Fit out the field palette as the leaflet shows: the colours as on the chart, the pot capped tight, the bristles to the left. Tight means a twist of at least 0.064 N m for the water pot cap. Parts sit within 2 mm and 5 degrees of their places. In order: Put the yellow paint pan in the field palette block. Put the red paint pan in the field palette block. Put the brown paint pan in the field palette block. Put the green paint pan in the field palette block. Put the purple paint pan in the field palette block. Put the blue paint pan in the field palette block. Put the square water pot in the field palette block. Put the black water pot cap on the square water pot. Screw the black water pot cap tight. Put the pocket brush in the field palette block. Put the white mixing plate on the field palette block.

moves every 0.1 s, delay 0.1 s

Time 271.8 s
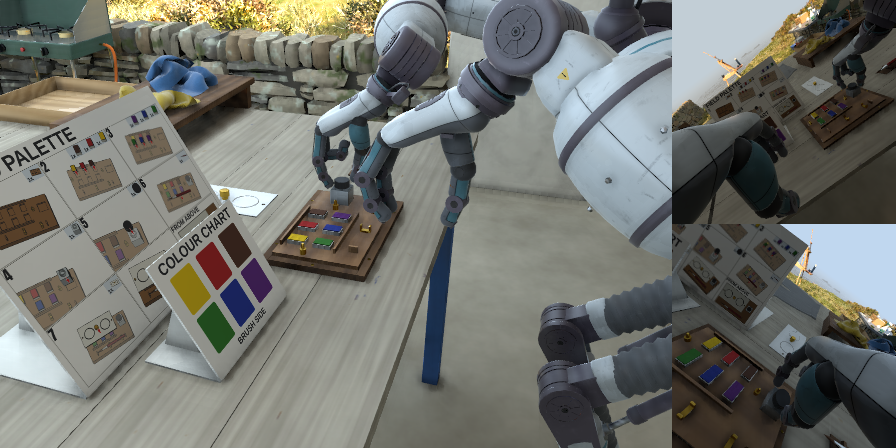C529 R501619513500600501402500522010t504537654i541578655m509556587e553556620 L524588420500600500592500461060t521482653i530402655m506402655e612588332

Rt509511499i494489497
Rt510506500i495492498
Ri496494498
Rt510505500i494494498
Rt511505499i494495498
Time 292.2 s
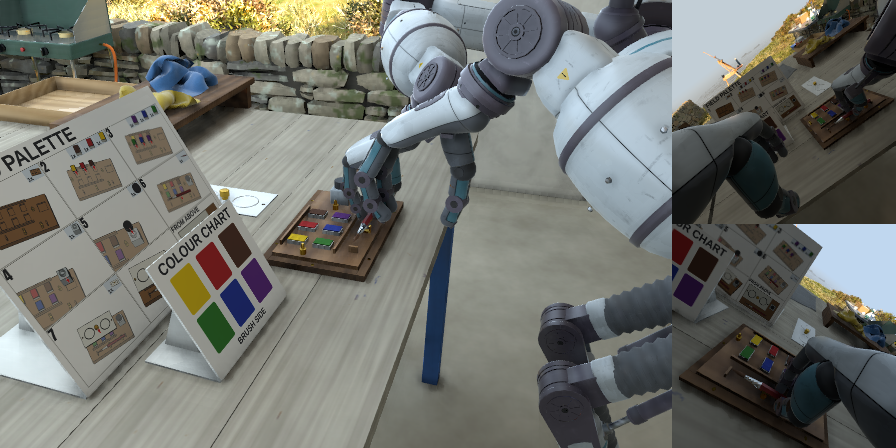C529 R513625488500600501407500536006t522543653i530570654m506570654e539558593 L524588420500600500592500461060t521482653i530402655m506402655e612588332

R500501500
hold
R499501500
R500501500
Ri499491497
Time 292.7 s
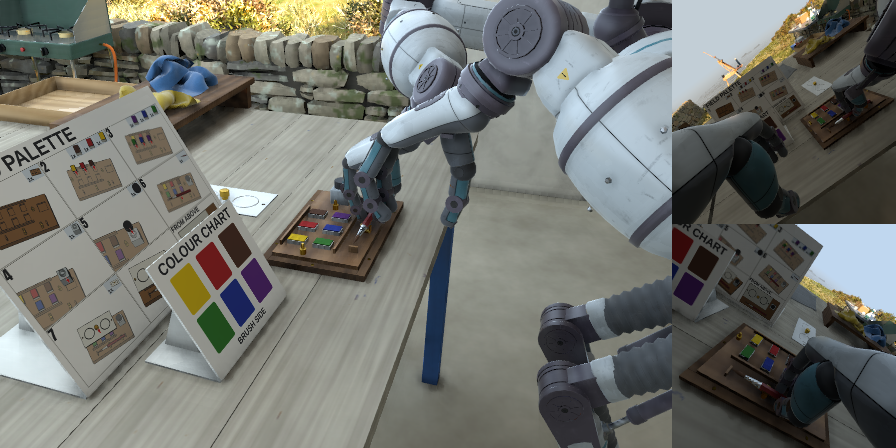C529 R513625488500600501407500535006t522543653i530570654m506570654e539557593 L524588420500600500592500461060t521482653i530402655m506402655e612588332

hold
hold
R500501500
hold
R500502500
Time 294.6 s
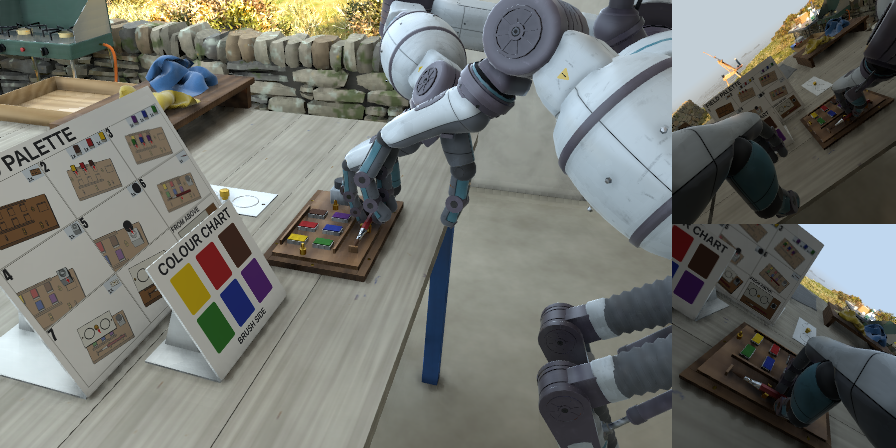C529 R513626488500600501406500535006t522544653i530570655m505571654e539558593 L524588420500600500592500461060t521482653i530402655m506402655e612588332

R501500501
R501501501
hold
hold
R500501499
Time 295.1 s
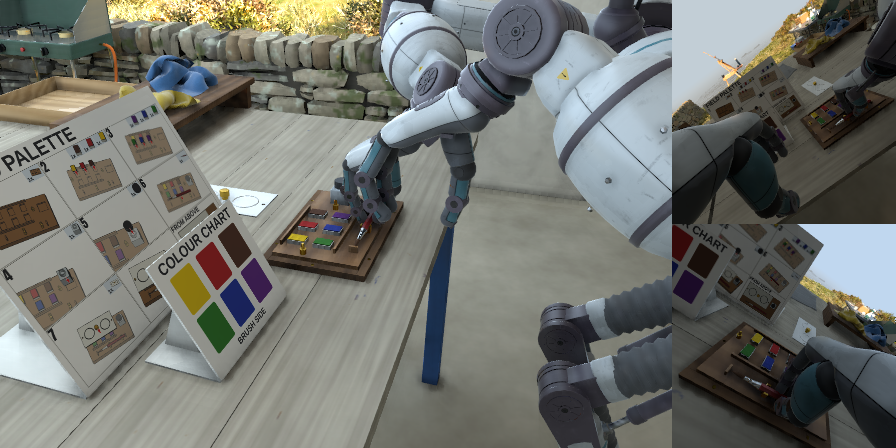C529 R513626488500600501406500535006t522544653i530570655m505571654e539558593 L524588420500600500592500461060t521482653i530402655m506402655e612588332

hold
R501501499
R501502499
R500502499
R500502500
R500502500
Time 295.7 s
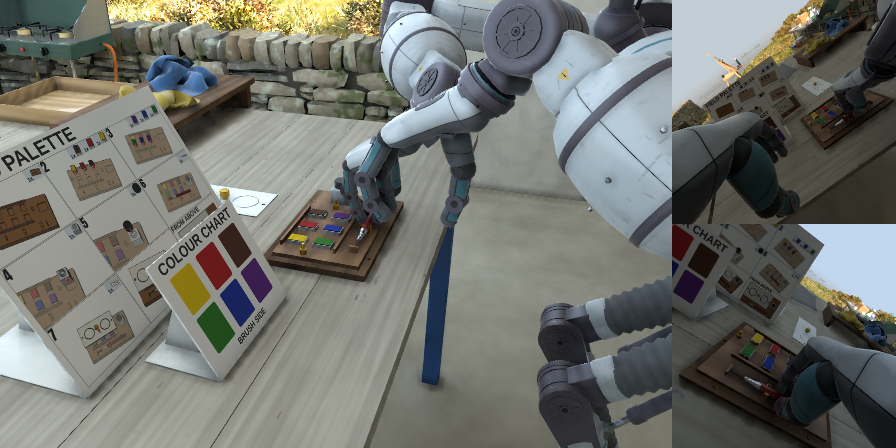C529 R513626488500600501406500535006t521544653i530570655m505571654e539558593 L524588420500600500592500461060t521482653i530402655m506402655e612588332

hold
R500503500
hold
hold
hold
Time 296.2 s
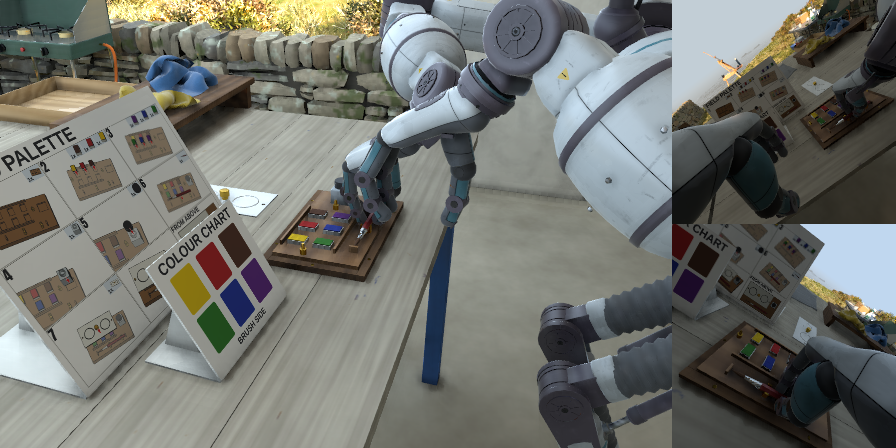C529 R513627488500600501406500535006t521544653i530570655m505571654e539559593 L524588420500600500592500461060t521482653i530402655m506402655e612588332

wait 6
R500501500
hold
R500500500
hold
hold
R500499500
hold
hold
hold
R500499500
hold
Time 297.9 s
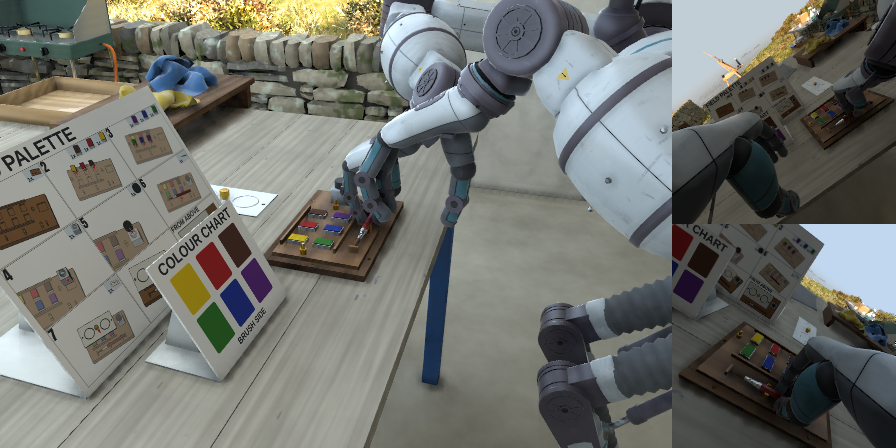C529 R513627488500600501406500535006t521544653i530570655m505571654e539559593 L524588420500600500592500461060t521482653i530402655m506402655e612588332

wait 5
R501501500
hold
R501502500
hold
R501502499
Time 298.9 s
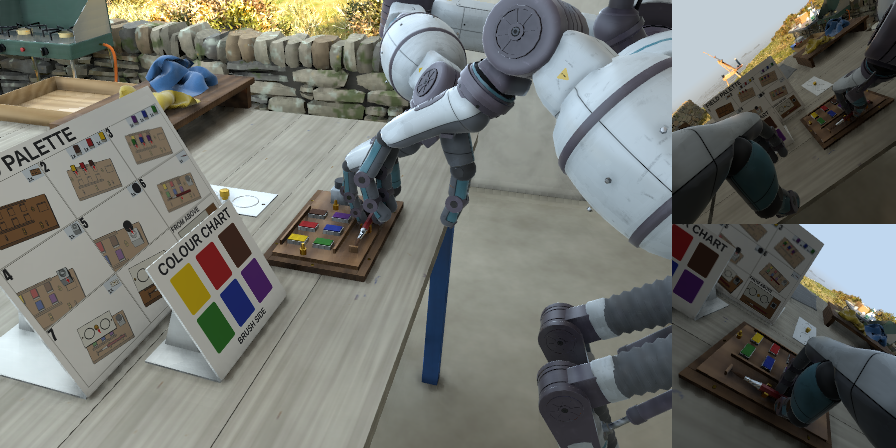C529 R513627488500600501406500535006t521544653i530570655m505571654e539559593 L524588420500600500592500461060t521482653i530402655m506402655e612588332

Rt502512496i499490496m501495498
hold
hold
R500500500
hold
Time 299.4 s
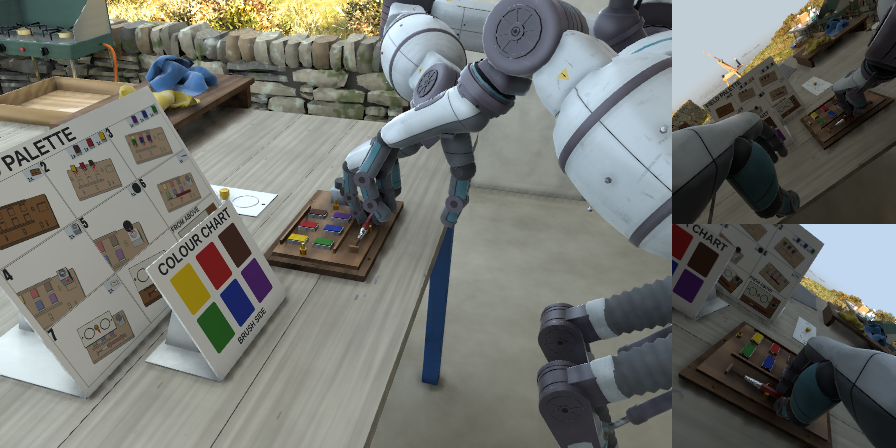C529 R513627488500600501407500536006t521544653i529570654m506571654e539559593 L524588420500600500592500461060t521482653i530402655m506402655e612588332

hold
hold
R500500500
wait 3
Rt502509498i500493498m500497499
Rt500503500i500498500m500499500
Rt500499500i500501500m500501500
hold
Rt500499499i500501499m500501499
Rm500502500
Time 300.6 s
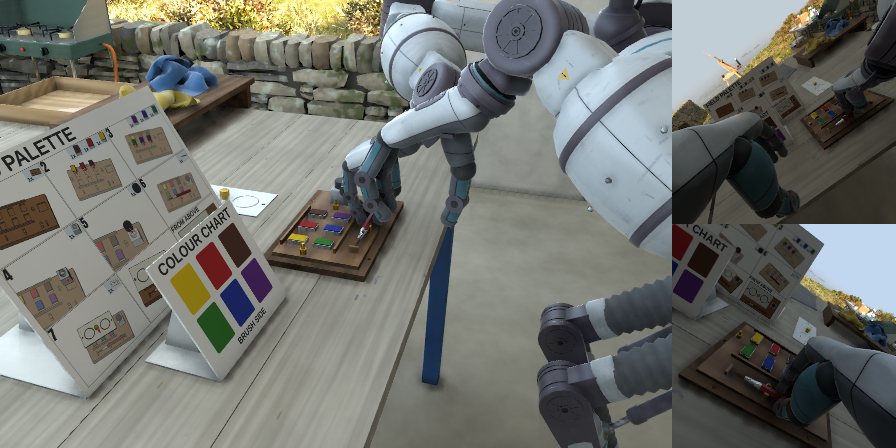C529 R513627488500600501407500535009t521542653i529571655m506572654e539559593 L524588420500600500592500461060t521482653i530402655m506402655e612588332

Rt500497500i500503500m500504500
hold
Rt500498500m500505501
Rt500501500
hold
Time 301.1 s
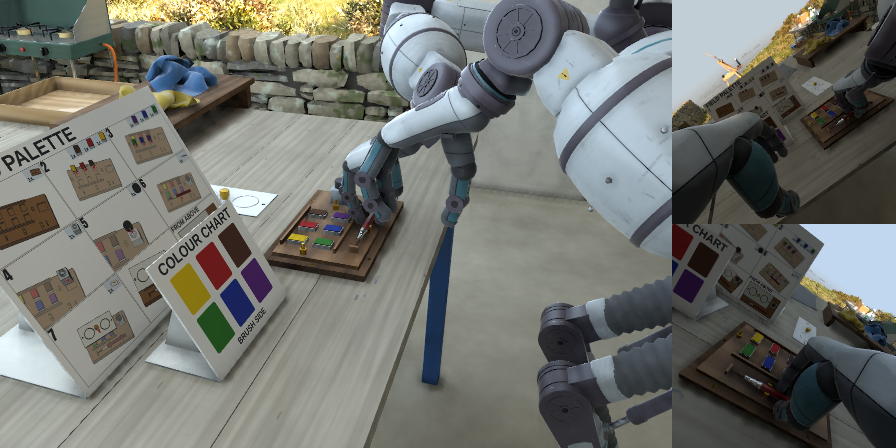C529 R513627488500600501407500536014t521539653i529574654m506574653e539559593 L524588420500600500592500461060t521482653i530402655m506402655e612588332

Rm500504502
Rm500504502
Rm500505502
hold
R500500500
R500499499m500505502
